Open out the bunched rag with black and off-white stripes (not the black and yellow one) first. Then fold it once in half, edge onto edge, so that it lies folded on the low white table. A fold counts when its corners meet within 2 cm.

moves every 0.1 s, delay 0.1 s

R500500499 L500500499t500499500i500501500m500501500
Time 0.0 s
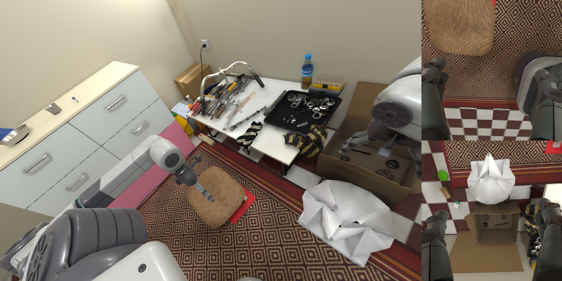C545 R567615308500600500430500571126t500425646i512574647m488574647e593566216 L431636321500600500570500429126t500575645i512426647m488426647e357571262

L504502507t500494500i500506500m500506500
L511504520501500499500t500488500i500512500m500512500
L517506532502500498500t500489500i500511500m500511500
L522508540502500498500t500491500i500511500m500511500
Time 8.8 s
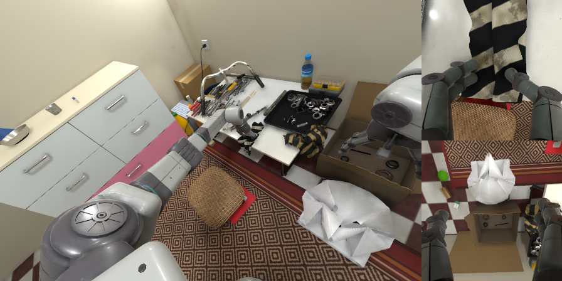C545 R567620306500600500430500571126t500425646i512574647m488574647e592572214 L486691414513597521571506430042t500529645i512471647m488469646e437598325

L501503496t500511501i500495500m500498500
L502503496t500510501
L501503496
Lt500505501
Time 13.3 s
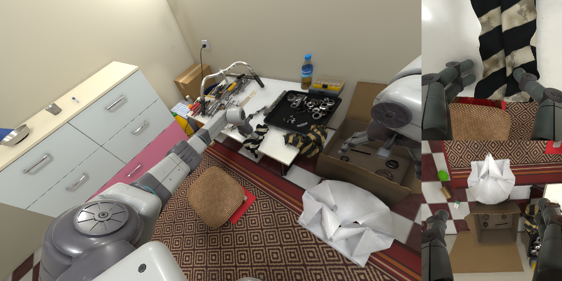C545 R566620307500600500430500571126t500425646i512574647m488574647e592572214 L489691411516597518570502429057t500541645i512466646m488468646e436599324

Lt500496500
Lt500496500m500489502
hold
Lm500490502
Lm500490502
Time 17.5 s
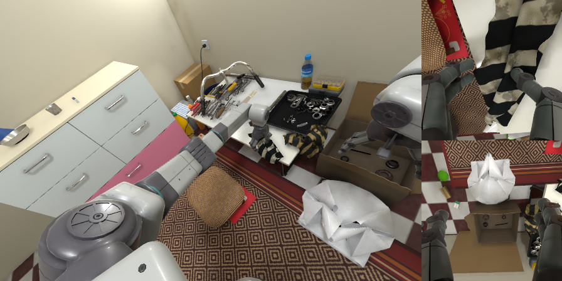C545 R566620307500600500430500571126t500425646i512574647m488574647e592572214 L500690391490599502589508545055t500537646i512466646m488465646e448599324

Lt500498500
hold
Rt500502500i500498500m500498500
R496508501503502502500t500508500i500492500m500492500 L499504496499498502500
R492516504506503503500t500512500i500488500m500488500 L501504494499496502500
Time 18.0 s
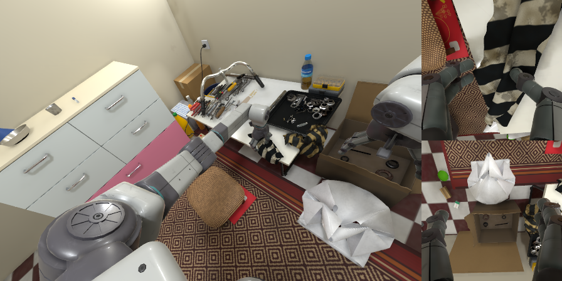C545 R566620306500600500430500571126t500426646i512573647m488573647e592572214 L500691391490599502589508545053t500536645i512466646m488465646e448599324

R488525507509505505500t500511500i500489500m500489500 L502504492499494501500
R485530509511506506500t500508499i500490499m500490499 L504504490498493501500
R484533509512507507500t500506500i500489500m500489500 L504504490498492502500
R482533510513507507500t500505500i500489500m500489500 L505504490498491502500
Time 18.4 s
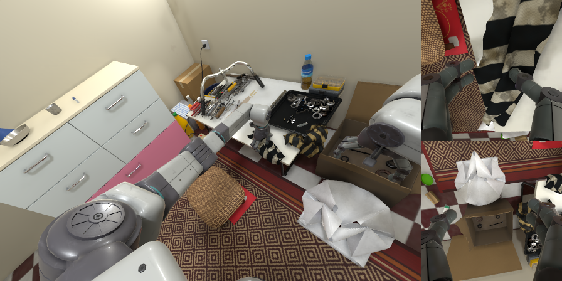C545 R562630310494599512436487575103t500439646i512559647m488559647e592579210 L502691389489599500585509552052t500534645i512466646m488465646e449599323

R482533510513507507500t500506500i500488500m500488500 L505504490498491501500t500502501
R483534510513506507500t500507500i500489500m500489500 L505504489498492501500
R483534510513506507500t500508500i500489500m500489500e492524487 L505504488499492501500t500503501
R483534510513507507500t500509500i500488500m500488500 L505504488499491501500
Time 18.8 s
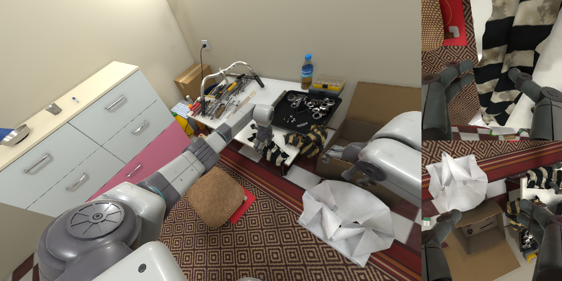C545 R554644315486594531446467577082t500446646i512545647m488545647e589591204 L504690386489599498578510562051t500534645i512466646m488465646e450600323

R483533510513507507500t500509500i500489500m500489500 L505504488498491501500t500504501
R482534509513507507500t500509500i500495500m500495500 L505505487498491500500
R482533510513507507500t500509500i500496500m500496500 L504505487499491500500
R482534511513507507500t500511500 L503505487498491500500
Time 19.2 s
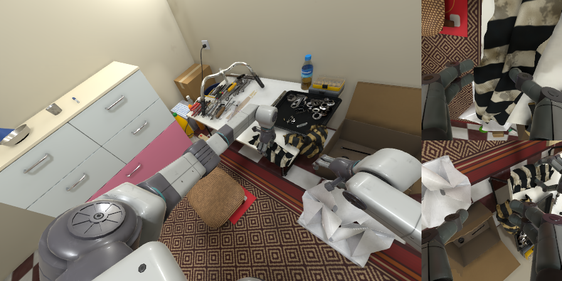C545 R546658320480585549458447574059t500457646i512533647m488533647e584603199 L508691382490599496569510572053t500535646i512466646m488465646e450601322

R483535511513507507500t500503499i500496499m500496499 L504505487498492500500
R483534510513507507500t500513497i500488497m500488497 L503505486498493500500
R483533510513507507500t500503500i500499500m500499500 L502505486498493500500
R483534510512507507500t500511498i500494499m500494499 L502505486497492500500
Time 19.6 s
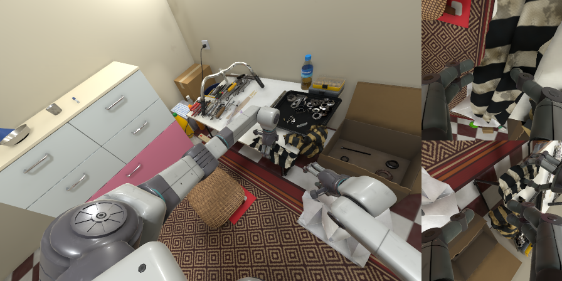C545 R539672326478572566472431566044t500467645i512528646m488528646e573615195 L510691378492600495560509580054t500537646i512466646m488465646e448603320

R486528509511506506500t500498501i500505501m500505501 L502505487497493500500
R488522507509505504500 L501505489498495500500t500499500
R494513503505503502500i500505501m500505501 L500505492
hold
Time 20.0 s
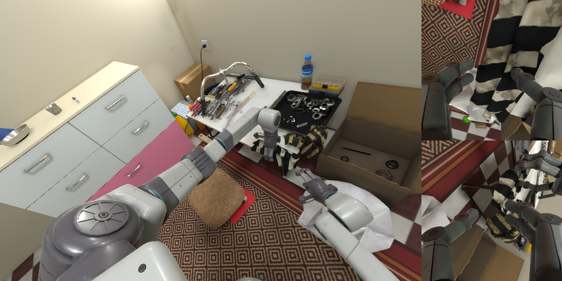C545 R533684330478559578484419557040t500471645i512528646m488528646e558624193 L511691374494600493552509585055t500538646i512466646m488465646e446605319

Lt500499500
R500501500 Lt500498500
hold
hold
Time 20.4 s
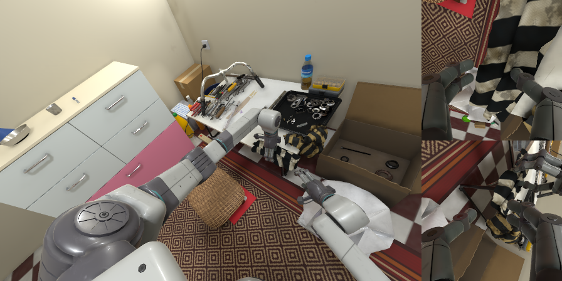C545 R532685330479557579485418555044t500469645i512530647m488530647e556624193 L511691373494600493551509585054t500537645i512466646m488465646e446606319

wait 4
Lt500498501
hold
L496495498499500500500
L493483499t500498500i500501500
L490479502503501496500t500494499i500505500m500506500e477503499
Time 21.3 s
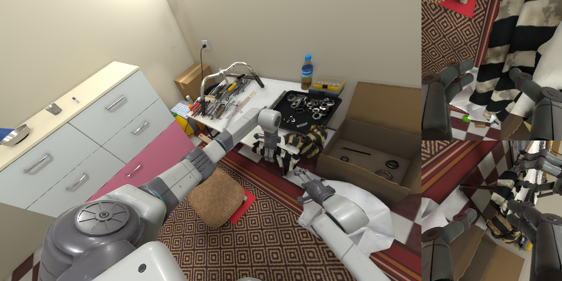C545 R532685330479558579485418556044t500469645i512530647m488530647e556624193 L511690373494600492551510585052t500535646i512466646m488465646e445606319

L487486502508502492500m500510500
L484496502511503491500t500495500i500505500m500505500
R499501499 L485498503512504490500t500496500i500505500m500505500
L484498503512504489500t500499500i500501500m500501500
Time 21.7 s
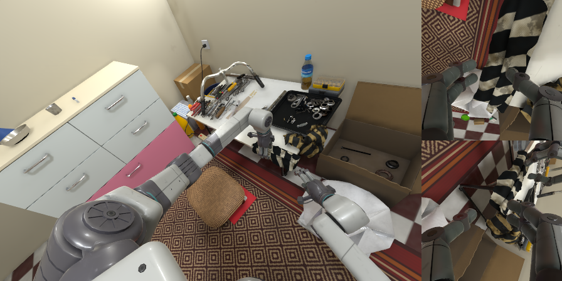C545 R532685330479558579485418555044t500469645i512530647m488530647e556624193 L506684374503600503554496584041t500529645i512470646m488472646e430607317

L484499503512504489500t500490497i500508498m500509498
L484499502512504489500t500499500i500502500m500502500
L484499502512503489500t500491498i500507499m500506499
L485499503512503488500t500503501i500499501m500498501
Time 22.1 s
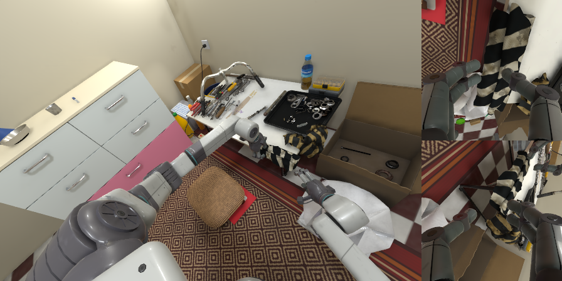C545 R532685330479558579485418555044t500469645i512530647m488530647e556624193 L499683376520596520556472578029t500523644i512476646m488477646e412607313

L485500503512504489500
L483502503513504489500
L483504503513503489500
L483507503513503490500
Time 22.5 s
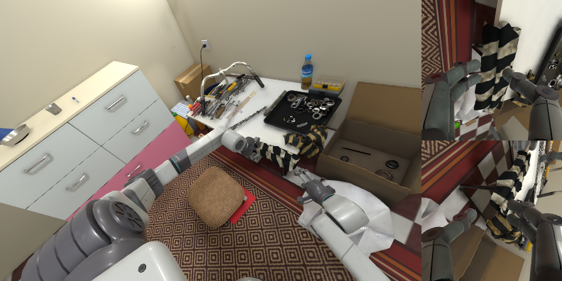C545 R532685330479557579485418555044t500469645i512530647m488530647e556624193 L493682378537586535553449568032t500525645i512476646m488476646e397604307

L483508504514503490500
L483509504514503490500
L482509503514503491500
L486507503512502492500
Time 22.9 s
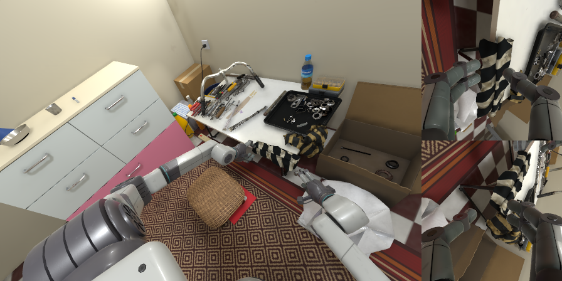C545 R532685330479558579485418555044t500469645i512530647m488530647e556624193 L486685380551571549547430553033t500525645i512475646m488475646e389602302

L489506502509502493500
L492504501506501496500
hold
hold
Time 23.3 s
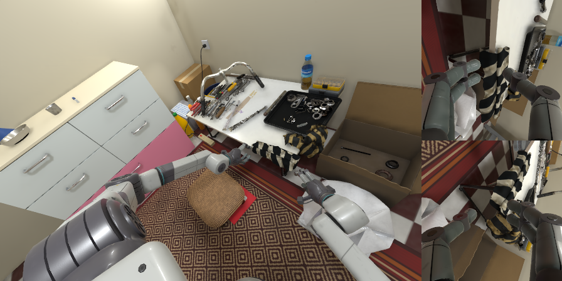C545 R532685330479558579485418556044t500469645i512530647m488530647e556624193 L481687382558559556542419541033t500525645i512475646m488475646e386598303

hold
hold
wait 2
L501500500
hold
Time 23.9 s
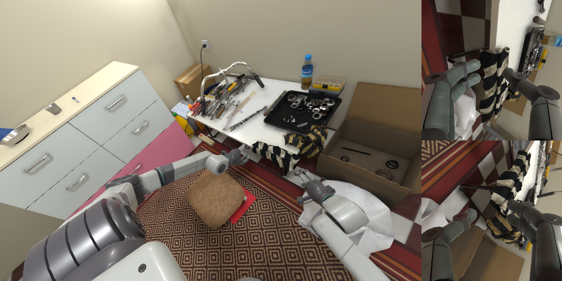C545 R532685330479558579485418556044t500469645i512530647m488530647e556624193 L481688382558558556541419541033t500525645i512475646m488475646e386598303

hold
hold
R500503499e497505500 L500503498e501502502
R499508498e490514497 L500507498e501506502
R499508499e485518496 L500507499e501505505
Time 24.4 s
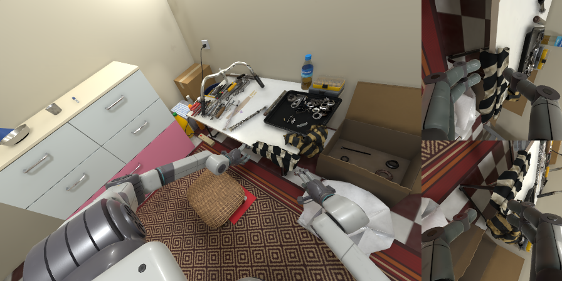C545 R532685330479557579485418555044t500469645i512530647m488530647e555625193 L481688382558558556541419541033t500525645i512475646m488475646e387598303

Re485513497 L501501500e501499508
R501497500 Le502496507
hold
hold
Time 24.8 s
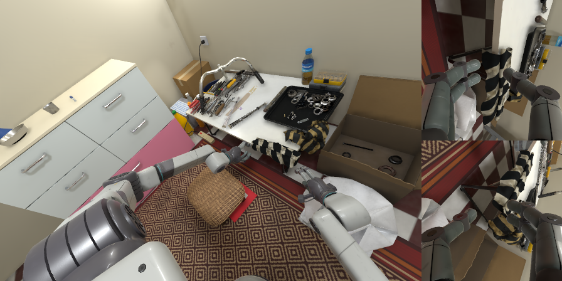C545 R531681331478558579484418555044t500469645i512530647m488530647e551625192 L480684382558558557541419542033t500525645i512475646m488475646e385593304

hold
R498502506 L501503500502500497500t500504500i500496500m500496500
R497504512 L501505500505500495500t500507500i500494500m500494500
R496505515 L501508500506500495500m500494500
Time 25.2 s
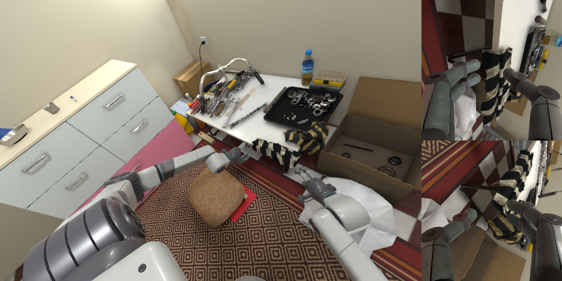C545 R531682332478557579484418555044t500469645i512530647m488530647e550625194 L480685383559557558539418541035t500526645i512475647m488475646e386595304

R496504514 L501508500506500495500
R496504514 L501507500506500495500
R496505513 L501507500506500495500i500499500e509509499
R496504514 L501507501505500494500e510508502
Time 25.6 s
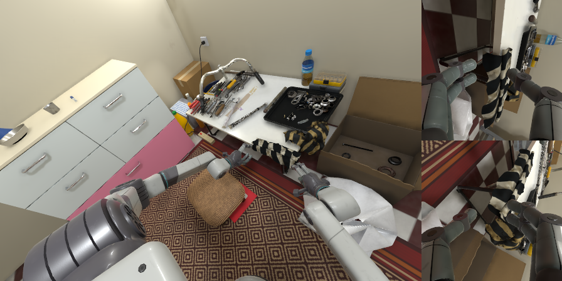C545 R529684339478558579484418555044t500469645i512530647m488530647e547622201 L481688383563547562533412533046t500532645i512470647m488469647e389601300

R496505514 L501507502505500494500e511509500
R496505514 L503507502505500495500e512510499
R496505513 L505505504505500497500e513509502
R496508513 L510504508503500498500e515506508
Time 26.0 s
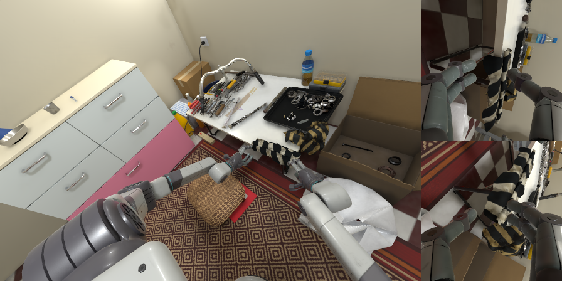C545 R528686345478557579484418555044t500469645i512530647m488530647e544618210 L482691384566537565526407526046t500532645i512469647m488469647e393605300

R495509512 L514502512e517502513
R494508511500499501500 L515501514
R497507509500500500500 L512500512
R501503505 L507500506
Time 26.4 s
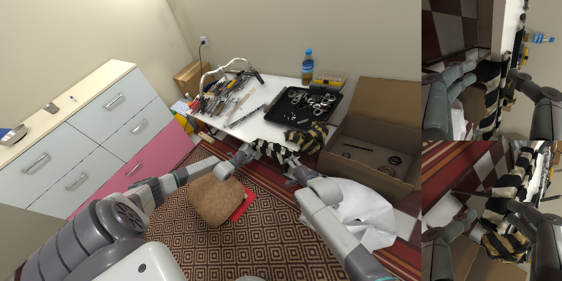C545 R525690351477557579485418555044t500469645i512530647m488530647e540611220 L487692389567534566524406524046t500532645i512469647m488469647e400606304

hold
hold
L500500499
hold
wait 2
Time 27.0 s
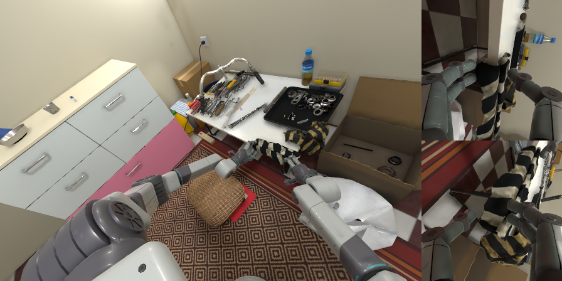C545 R526691353478557579484418555044t500469645i512530647m488530647e538608224 L489692391567534566524406524046t500532645i512469647m488469647e402606305

Rt500505500i500495500m500495500 L500499500t500496500i500505500m500505500
hold
Ri500495500m500495500 Lt500496500i500505500m500505500
Rt500505500i500495500m500495500 L499499499t500496500i500505500m500505500
Ri500495500m500495500 Lt500496500i500505500m500505500
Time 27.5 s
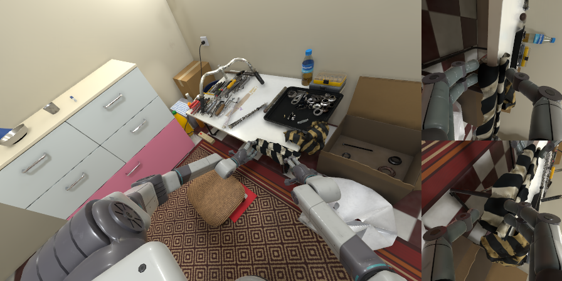C545 R525691353478557579484418555035t500474645i512525647m488525647e538608224 L489692391567534566524406524037t500528645i512474647m488474646e402606305

Rt500504500i500495500m500495500 L499499498t500496500i500505500m500505500
Rt500504500i500495500m500495500 L499498498t500496500i500505500m500505500
Rt500504500i500495500m500495500 Lt500496500i500505500m500505500
Rt500504500i500495500m500495500 L498499499t500496500i500505500m500505500
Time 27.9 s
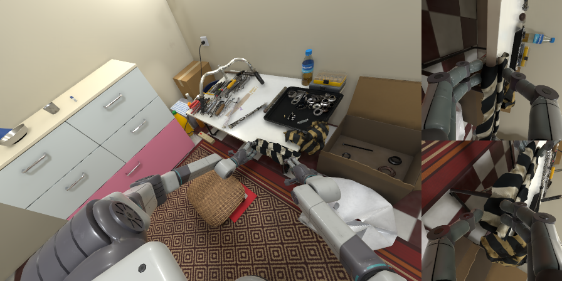C545 R525691353478557579484418555023t500479645i512519647m488519647e538608224 L488691391567534566524406524026t500523645i512480647m488480646e401606305

Rt500504500i500495500m500495500 L498499498t500496500i500505500m500505500
Rt500504500i500495500m500495500 Lt500496501i500505500m500505500
Rt500504500i500495500m500495500 L499498498t500496501i500505500m500505500
Rt500504500i500495500m500495500 Lt500496500i500505500m500505500
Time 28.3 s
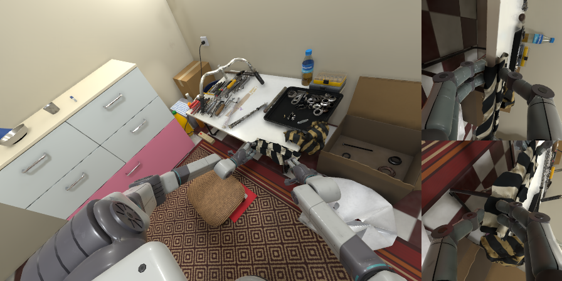C545 R526691353478557579484418555013t500484645i512513647m488515647e538608224 L488691390567534566524406524016t500519645i512486647m488486647e400606305

Rt500504500i500495500m500494500 L499499499t500495500i500505500m500505500
Rt500504500i500495500m500493499 L499499499t500495500i500505500m500505500
Rt500504500i500495500m500497499 Lt500495500i500505500m500505500
R500502498t500504500i500495500m500498499 Lt500495500i500505500m500505500
